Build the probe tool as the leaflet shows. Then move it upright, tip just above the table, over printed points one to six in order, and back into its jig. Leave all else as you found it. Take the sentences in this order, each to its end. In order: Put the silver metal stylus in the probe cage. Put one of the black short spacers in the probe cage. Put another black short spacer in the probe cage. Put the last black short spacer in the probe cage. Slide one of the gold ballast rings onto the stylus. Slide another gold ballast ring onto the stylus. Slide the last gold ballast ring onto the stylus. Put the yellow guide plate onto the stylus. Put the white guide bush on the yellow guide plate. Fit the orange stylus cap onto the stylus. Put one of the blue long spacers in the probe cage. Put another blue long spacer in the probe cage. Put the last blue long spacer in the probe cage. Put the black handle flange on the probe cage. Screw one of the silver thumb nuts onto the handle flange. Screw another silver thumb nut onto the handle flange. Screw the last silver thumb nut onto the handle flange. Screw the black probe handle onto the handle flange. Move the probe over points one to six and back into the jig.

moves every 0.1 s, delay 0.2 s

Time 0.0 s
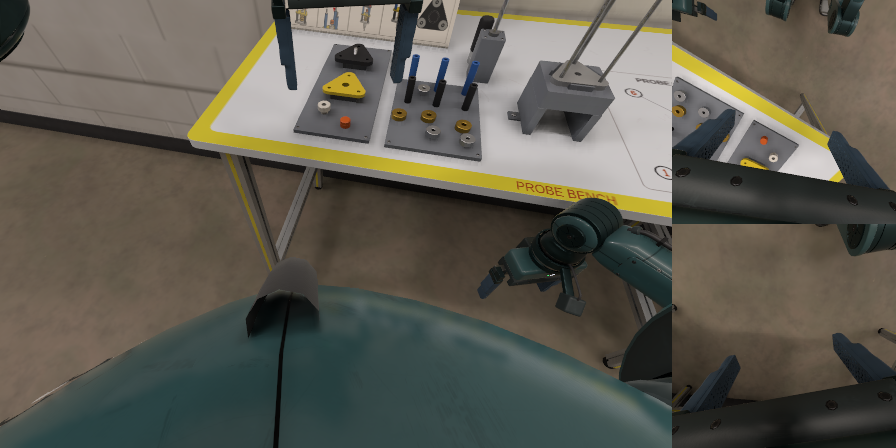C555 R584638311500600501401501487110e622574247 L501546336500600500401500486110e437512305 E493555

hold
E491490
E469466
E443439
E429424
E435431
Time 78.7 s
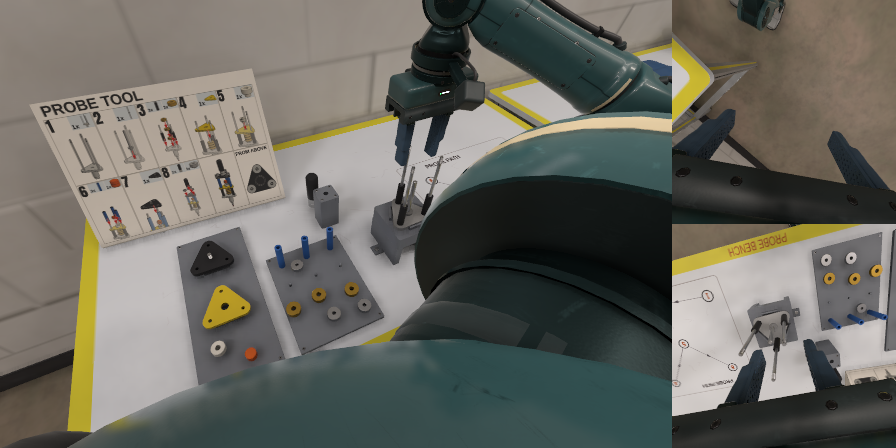C549 R531571352500600501410500456046e595545325 L393596209501600500454500411110e405534135 E455549

R500484500
R500491500e500490501
R500495500 Le500503500
Re500497500
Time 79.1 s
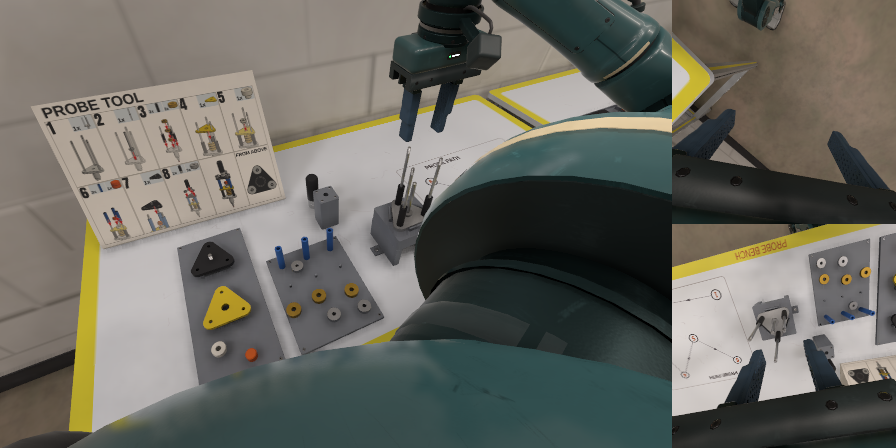C549 R531561352500600501410501456046e594539328 L393597209501600500454500411110e404534136 E455549

Le500503500
hold
hold
hold
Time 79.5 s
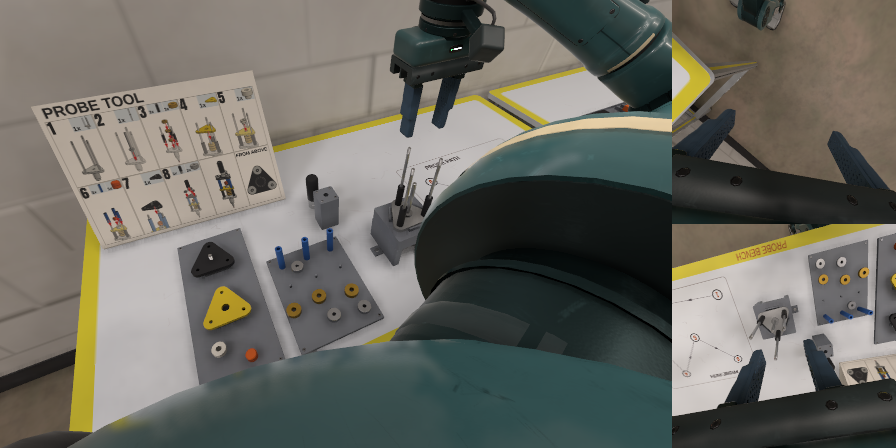C549 R531560352500600501410501456046e594538328 L393597209501600500454500411110e404534136 E455549

hold
B500500496
B500500483
B500500466
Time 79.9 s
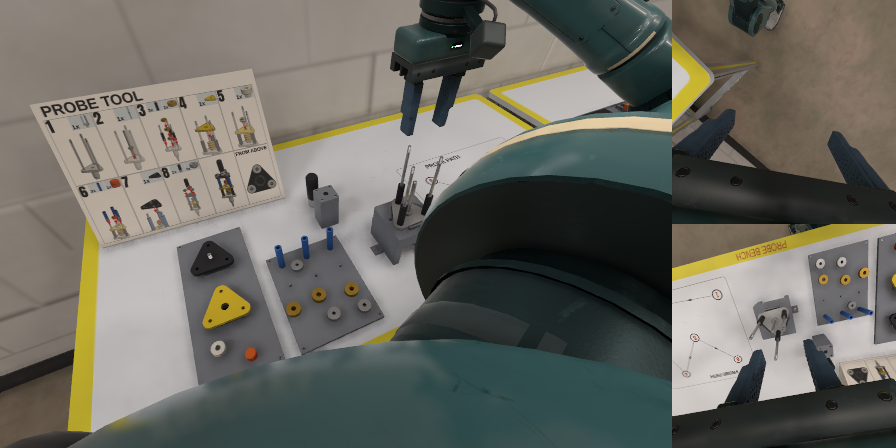C549 R531559352500600501410501456046e593538328 L393596209501600500454500411110e405534135 E455549

B500500450
B500500439
B500500434
B500500436
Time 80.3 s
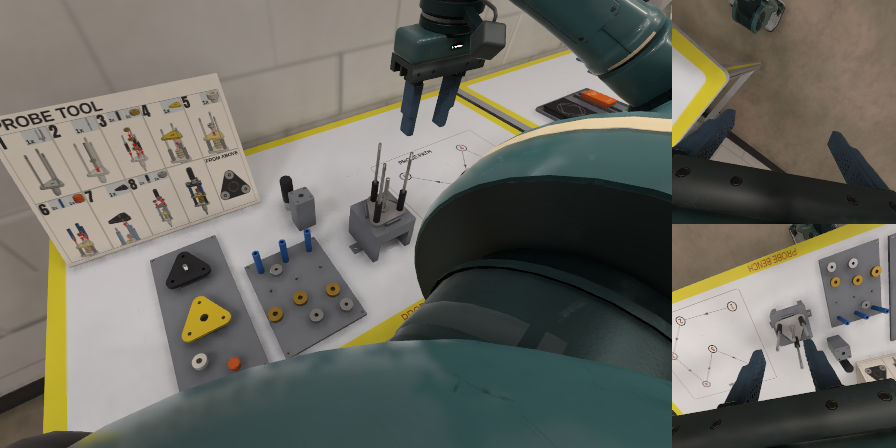C549 R531559352500600501410501456046e591538330 L393596209501600500454500411110e407534133 E455549

B500500443
B500500455
B500500471
hold
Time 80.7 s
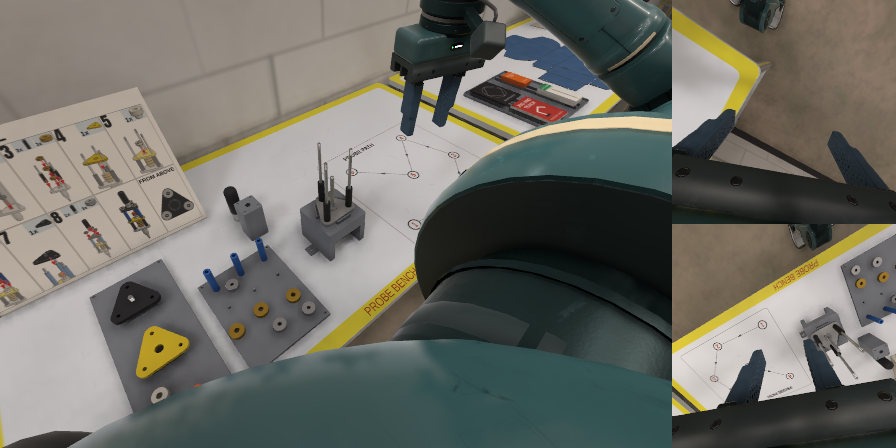C549 R531559352500600501410500456046e592538329 L393596209501600500454500411110e406534134 E455549

hold
B500500500
hold
hold
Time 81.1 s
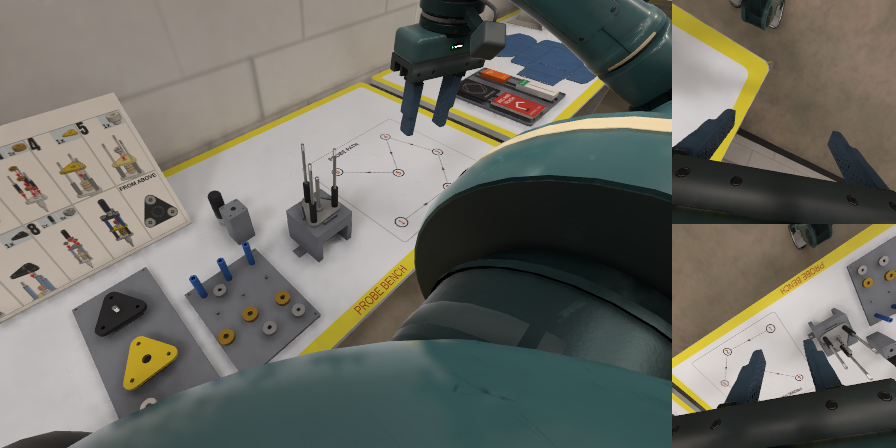C549 R531559352500600501410500456046e594538328 L393596209501600500454500411110e404534136 E455549

R500501500
R499502499499501501500
R499503499499501502500
R498503499499501502500
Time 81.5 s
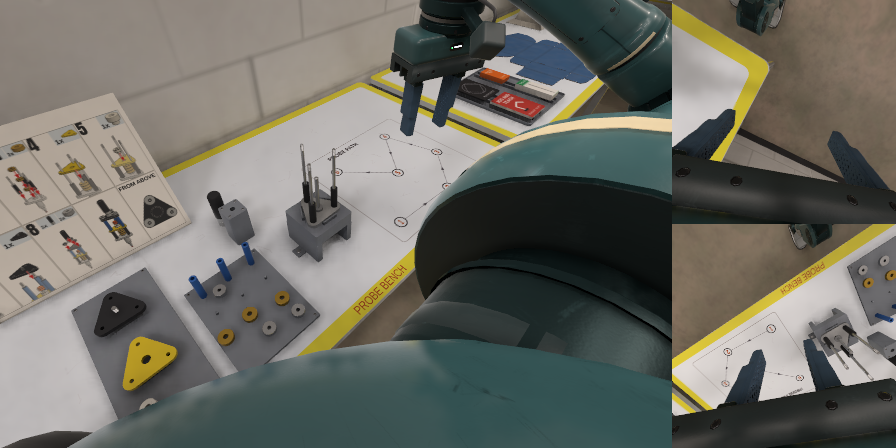C549 R531559352500600501410501456046e593538328 L393596209501600500454500411110e405534135 E455549

R498503499499501502500e499506500
R497504498498501502500
R496505498498501502500
R495506498498501503500e499507500
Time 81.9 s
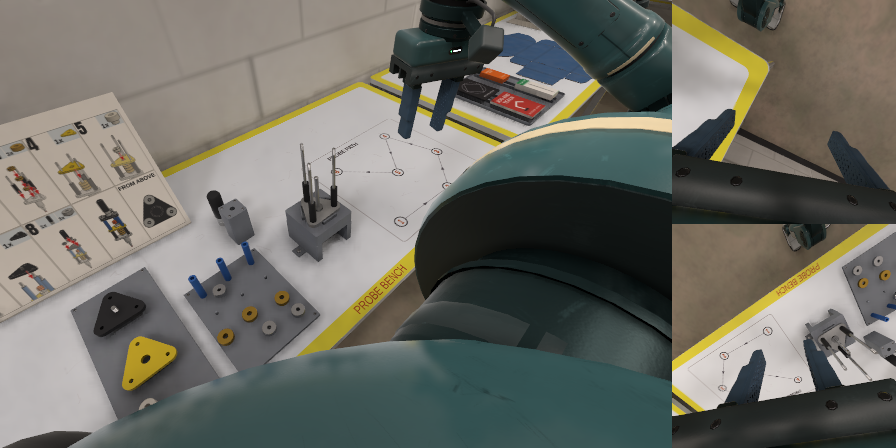C549 R530560352497600499409497458046e594539327 L393596209501600500454500411110e405534135 E455549

R495506498498501504500 Le499497501
R493506497497501504500e498510500
R492508496497501504500e496512502
R490508497497501504500e496513502 Le500501500
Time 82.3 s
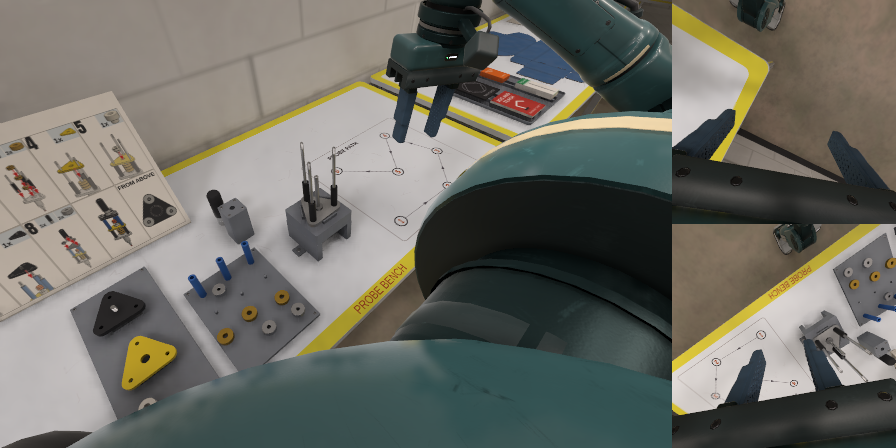C549 R528563350492600496409491460046e594541327 L393596209501600500454500411110e405535135 E455549

R489507496496501504500e495511502
R487507495496500505500e494511502
R485508494496499505500e494513503
R483507493496499505500e492512505
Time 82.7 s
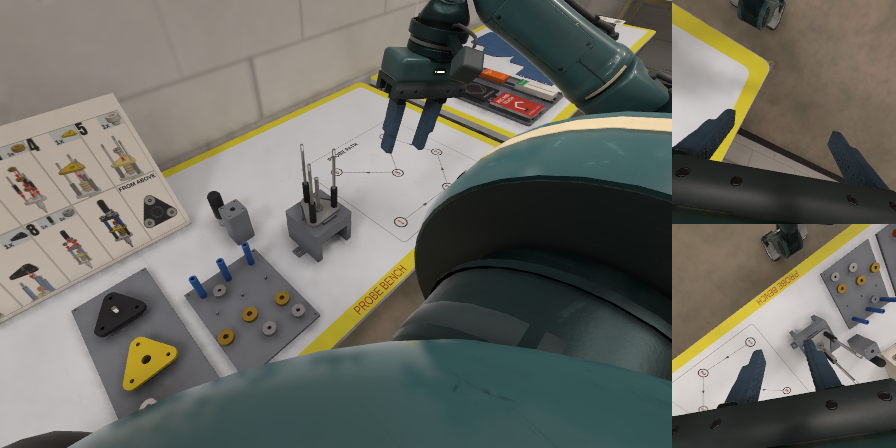C549 R523567349486599490409484462046e592547328 L393596209501600500454500411110e405534135 E455549

R481506493496499505500e491512506
R479506492496498506500e489512506
R477505491496497506500e488512507
R476504490496497505500e486511509
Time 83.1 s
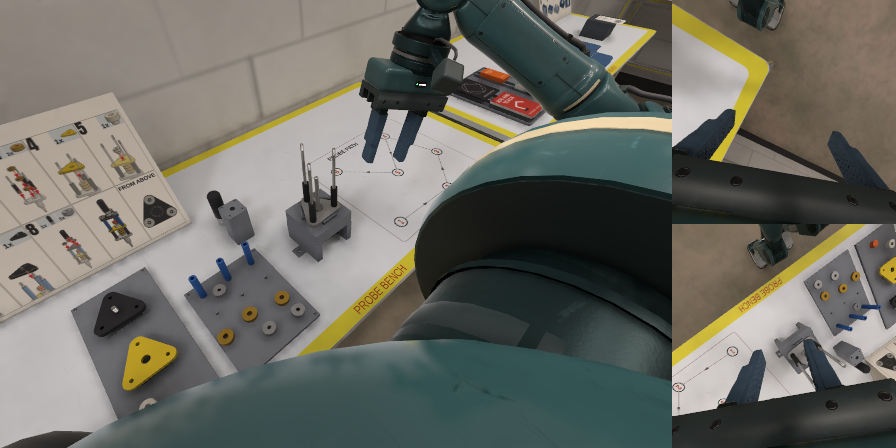C549 R516569346479597484411475461046e589551330 L393596209501600500454500411110e405534135 E455549

R474503489496496505500e484510510
R473501488496495504500e482508510
R473500487497495504500
R473499487498495504500
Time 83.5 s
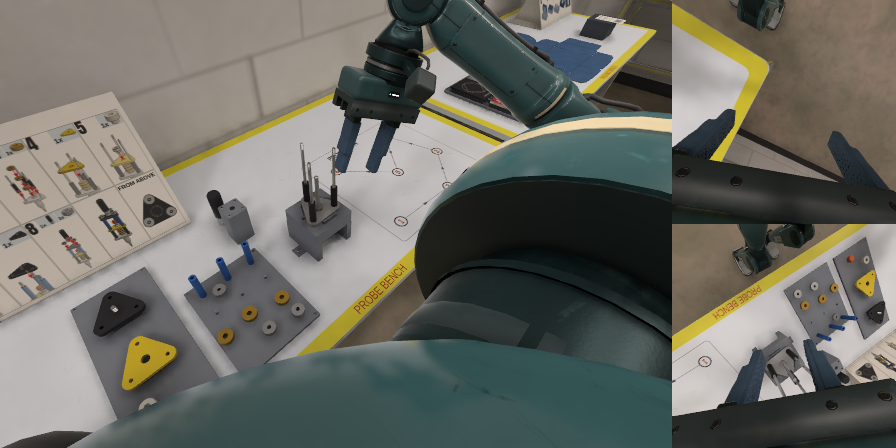C549 R505571341474594477416466458046e583555333 L393596209501600500454500411110e405534135 E455549

R473498486498494503500e480504513
R473497485498493503500e478500514
R474496484499493502500e479497513
R476495484500494501500e479493513
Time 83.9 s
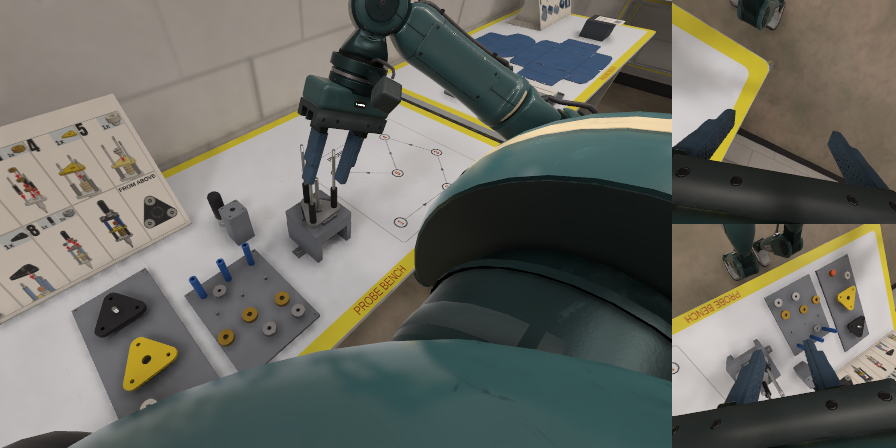C549 R495571336472592472420461453046e574558338 L393596209501600500454500411110e404534136 E455549

R478495484500493500500e479490513
R479496484501493500500e480489512
R481496485502494499500e480486511
R483496485503494499500e481484510
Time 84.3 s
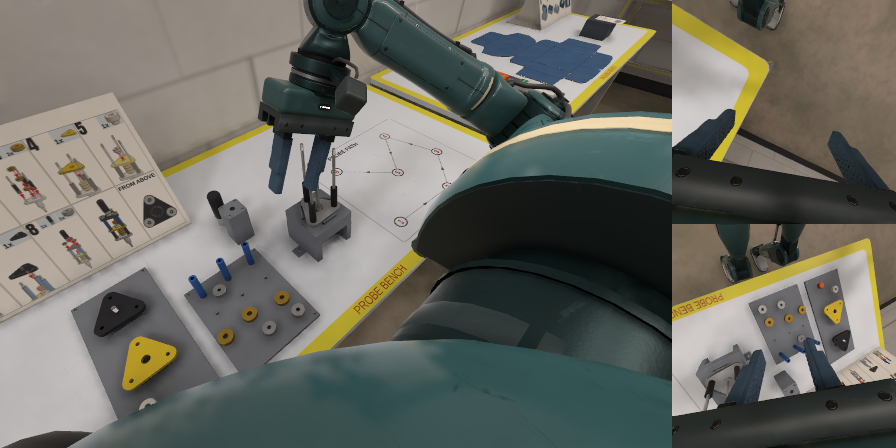C549 R485569329474591469426460445046e565555344 L393596209501600500454500411110e405534136 E455549

R485496486503495498500e482482509
R488496488504495497500e483480508
R490497490505495497500e484479507
R491498491505496497500e486478506
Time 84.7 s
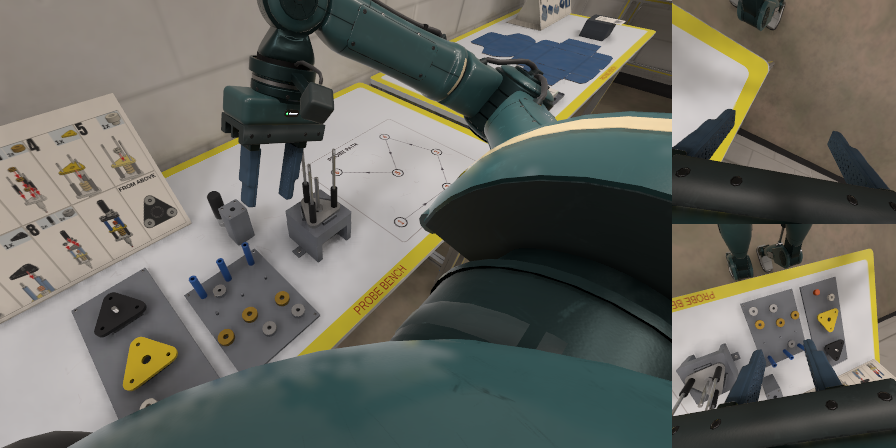C549 R477568322479593471430464438046e556548349 L393596209501600500454500411110e405534135 E455549

R493498492505497497500e487477505
R495498495505498496500e489477504
R497499497506499496500e490477502
R497499498506499496500e491477501 Le499498501
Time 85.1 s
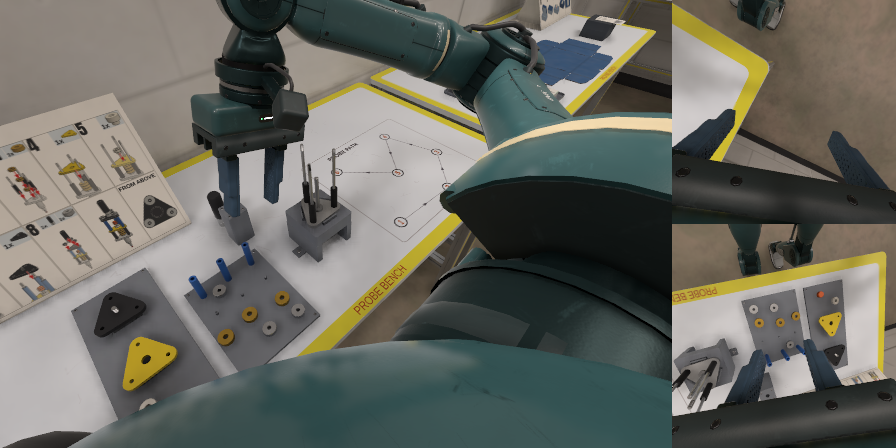C549 R473566318486596478433474430046e549538351 L393596209501600500454500411110e405534136 E455549

R499500499506499496500e493478500
R500499501505500496500e494480499 Le500503500
R500498502505501497500e496479499
R501499503505501497500e496480498 Le499497501
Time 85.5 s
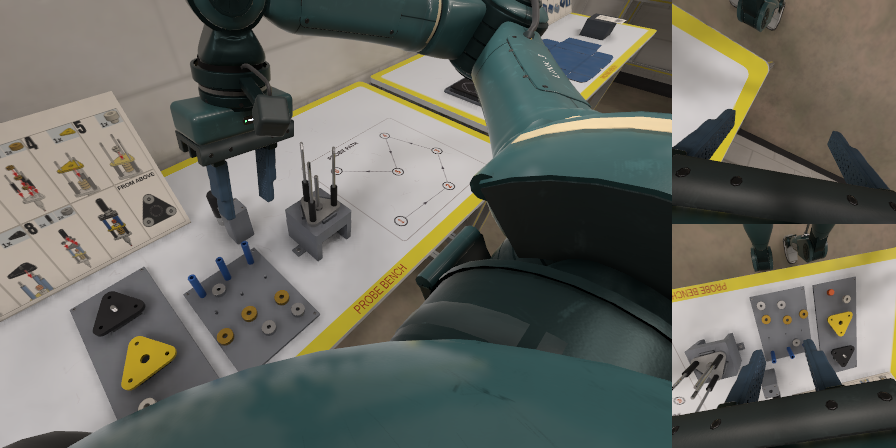C549 R473565317492599486433485428046e545528352 L393595209501600500454500411110e405534135 E455549

R501500503505501497500e497483498
R501499504505501497500e498485497
R502499504504501498500e499486497
R502499503503501498500
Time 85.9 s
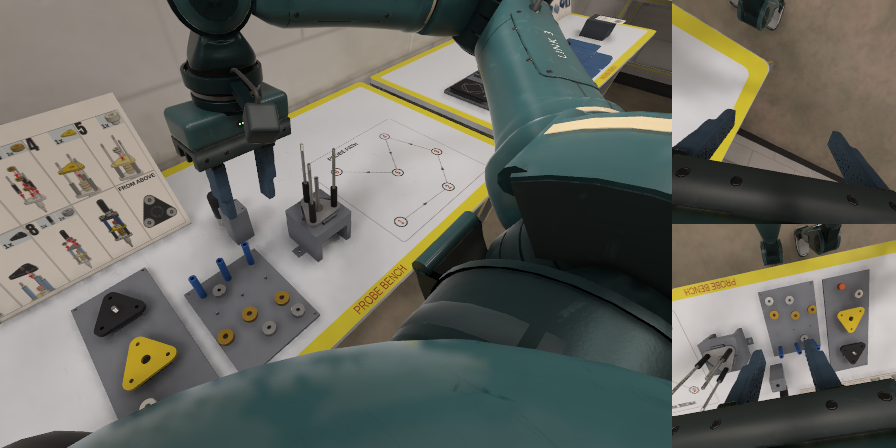C549 R473566318496600493431492428046e543521351 L393596209501600500454500411110e404534136 E455549

R502499503503501499500e499489498
R501500503503501499500
R501499502502501499500e500492498
R501500501
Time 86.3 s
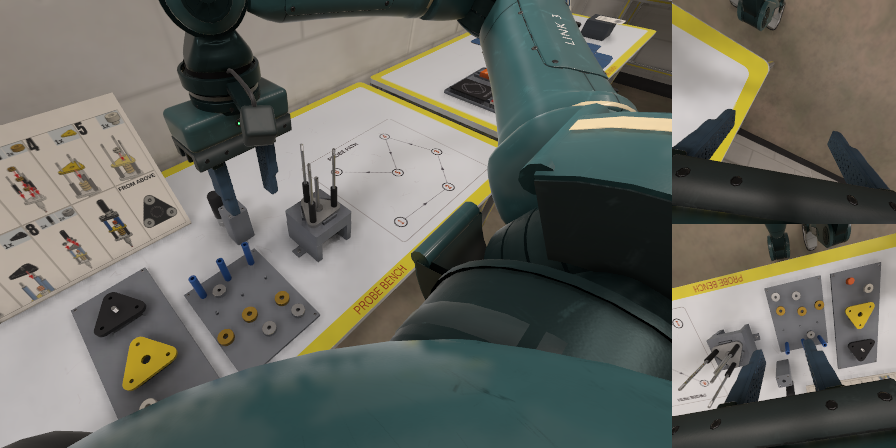C549 R474565320499600498430498429046e543516350 L393596209501600500454500411110e405534135 E455549

R501500501
R501500501501500500500
hold
hold
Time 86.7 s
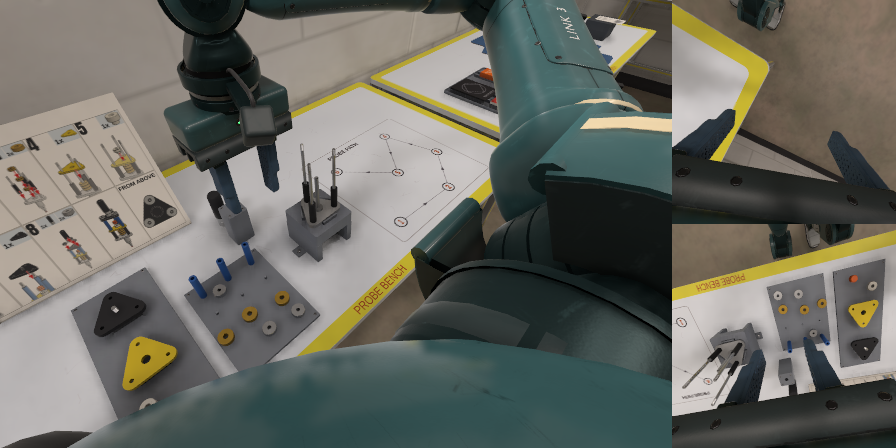C549 R474565321500600500429500429046e543514349 L393596209501600500454500411110e405534135 E455549

E504500
E523497
E549493
E570489
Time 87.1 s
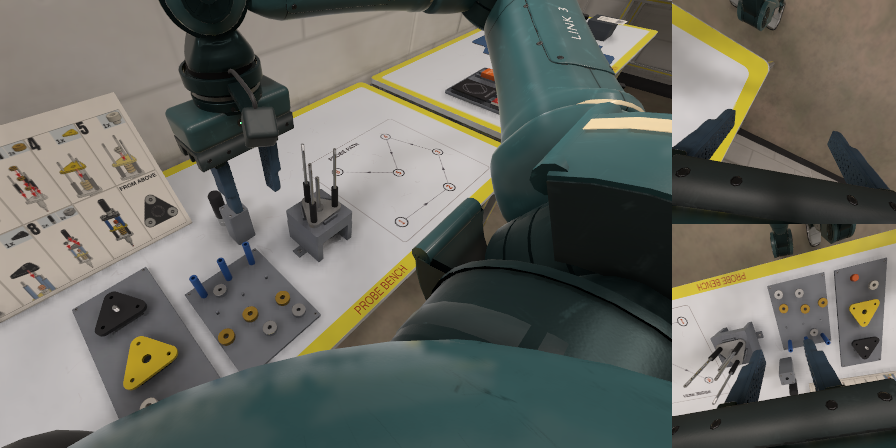C549 R475565321500600501429501430046e544514349 L393596210501600500453500412110e404534136 E456549

E570489
E549492
hold
hold
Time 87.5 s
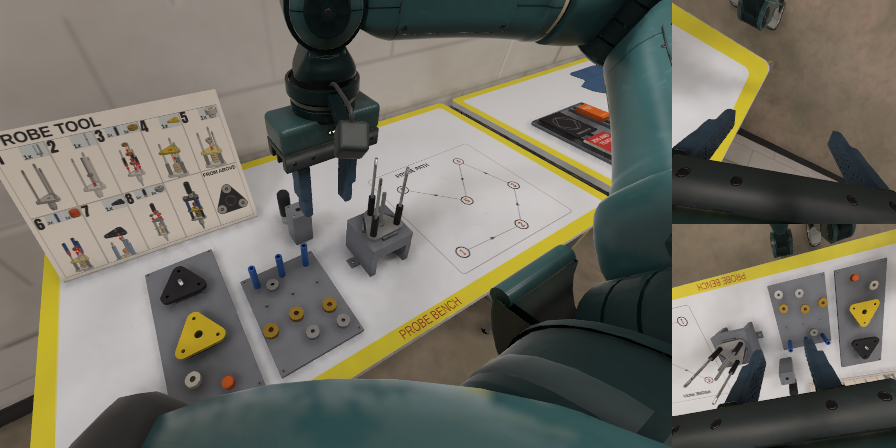C547 R500566324500600501413501451046e574514333 L391597238501600500432500427110e382535164 E471546

hold
hold
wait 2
R499504500
R499508500
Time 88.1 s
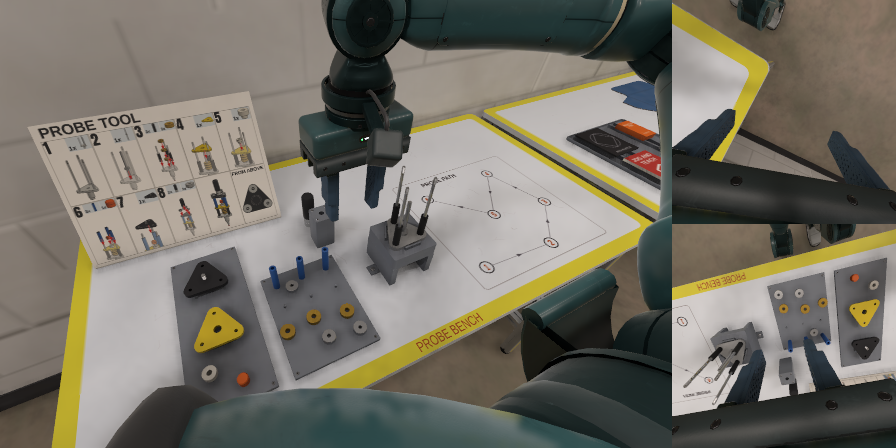C546 R505566324500600501410501456046e580515328 L392597244501600500428500431110e379535171 E474546

R499515500
R500522500
R500530500
R499536501e498512504
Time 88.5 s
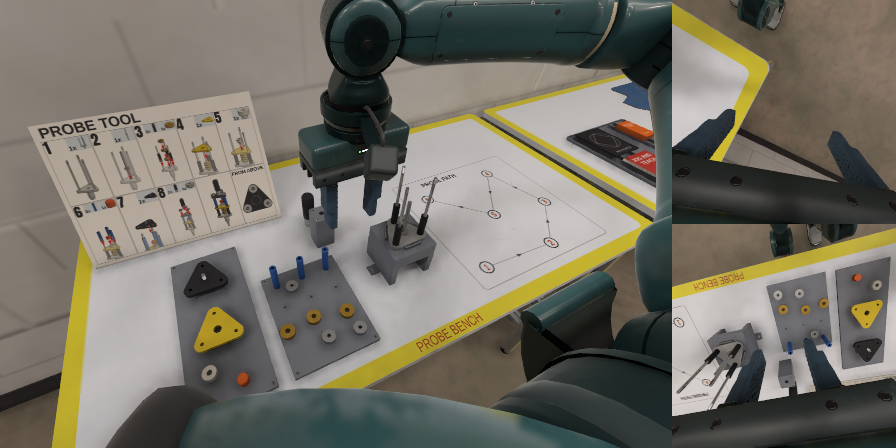C546 R504570324500600501410501456046e579516329 L392597244501600500428500431110e379535171 E474546

R499540500
R500542500500500500500
R501544501
R500545502
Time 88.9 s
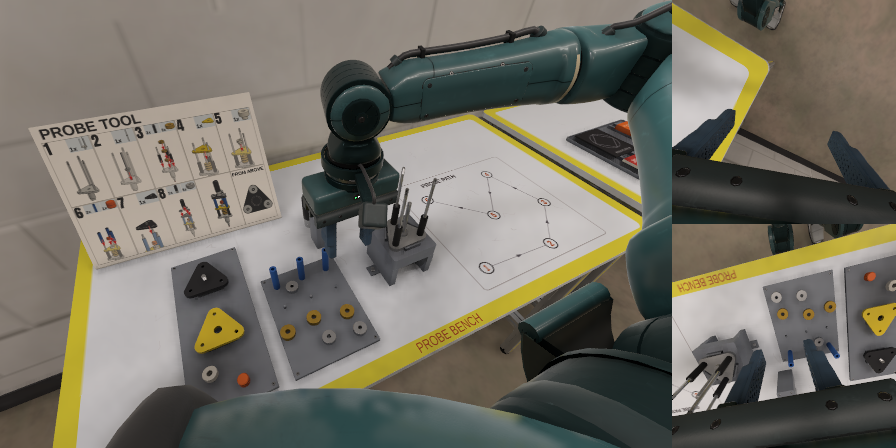C546 R504588324500600501410501456046e578522331 L392597244501600500428500431110e379535171 E474546

R500545501e494517504
R500545500 Le500503500
R500542501
R500539501e493517502
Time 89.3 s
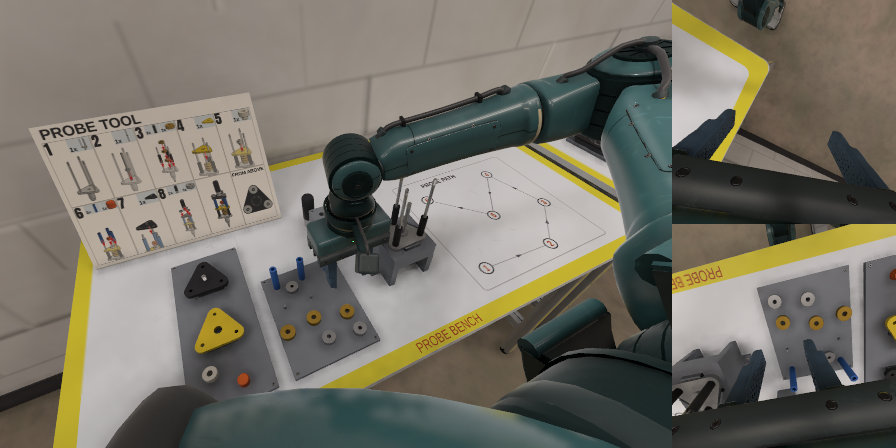C546 R504607324501600501410501456046e576531332 L392598244501600500428500431110e379535171 E474546

R501531501 Le500499501
R502526500e496510501
R501518500
R499509501
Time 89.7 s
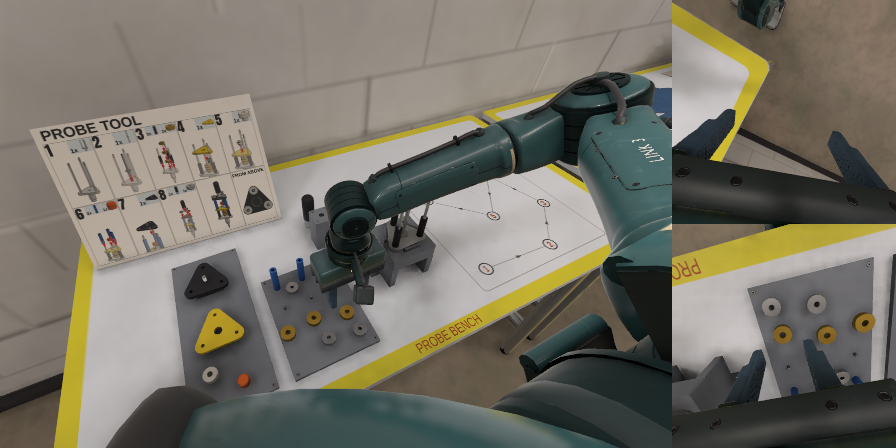C546 R505623324501600501410501456046e573538333 L392597244501600500428500431110e379534171 E474546

R500506500
hold
hold
hold
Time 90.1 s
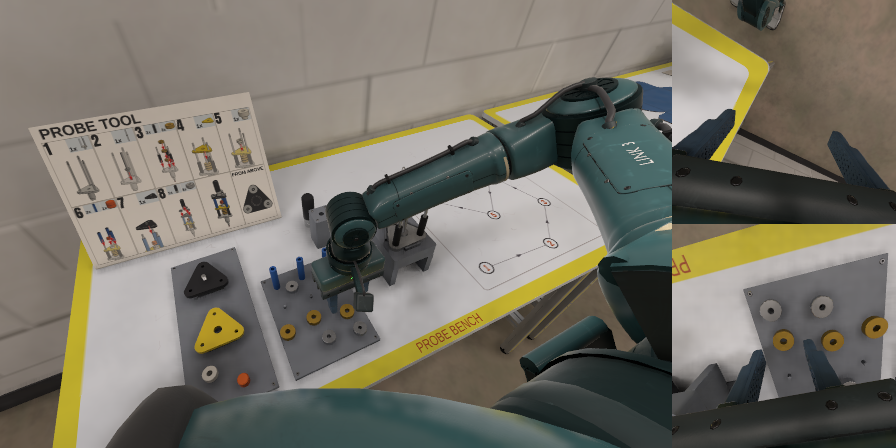C546 R505627324500600501410501456046e572541334 L392597244501600500428500431110e379535171 E474546

R500501499
R500503499
R500507499
R500510499
R500512500
R500511500
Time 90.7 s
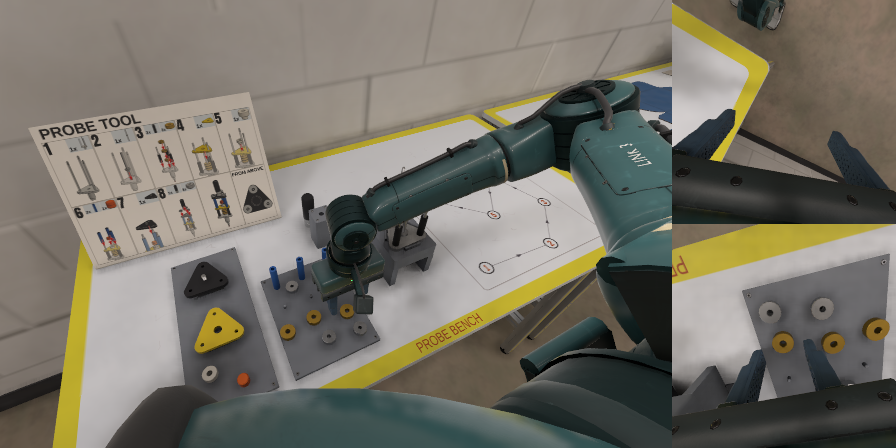C546 R505628324500600501410501456046e572541334 L392597244501600500428500431110e379535171 E474546

R500509501
R500506500
hold
R500501500
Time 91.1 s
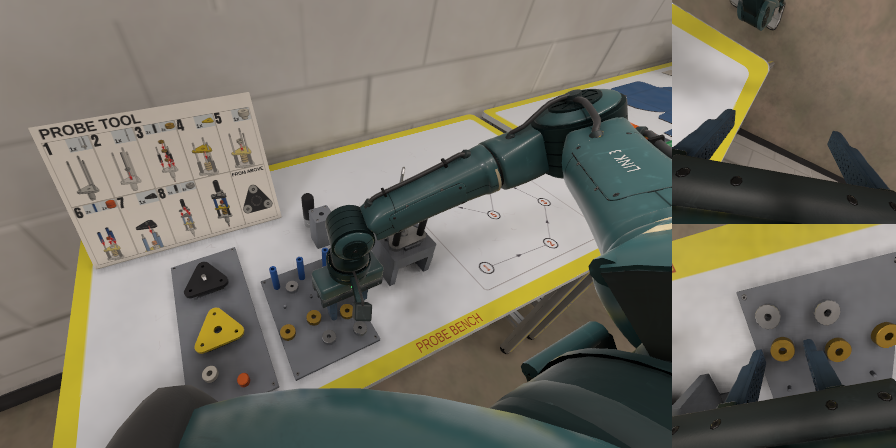C546 R505633324500600501410501456046e571544334 L392597244501600500428500431110e379535171 E474546

R500500500500501500460
R500500500500501500460
R500500500500500500460
hold
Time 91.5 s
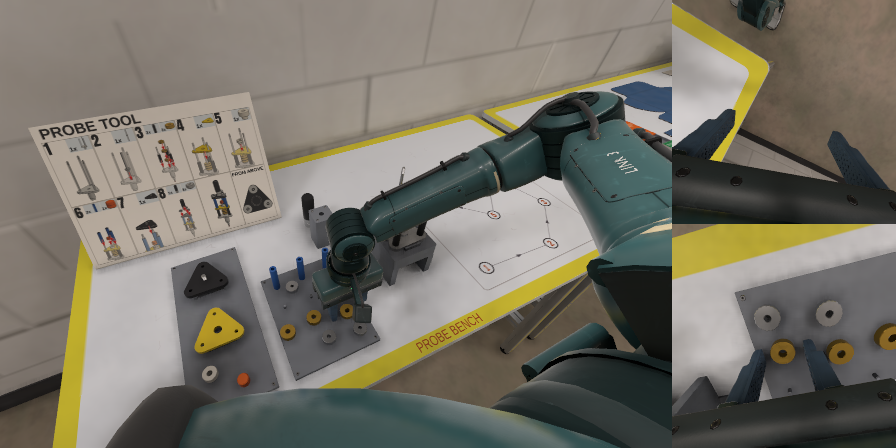C546 R505634324500600501410501457041e571544334 L392597244501600500428500431110e379535171 E474546

hold
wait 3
R500496500
R500491500
R500484500
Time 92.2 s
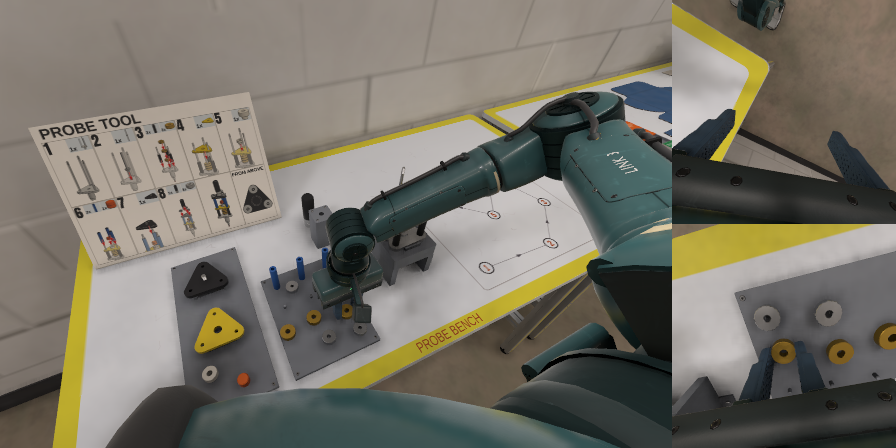C546 R505634324500600501410501457026e571544334 L392597244501600500428500431110e379535171 E474546

R500478500
R500469500e506482500
R500462499
R500457499
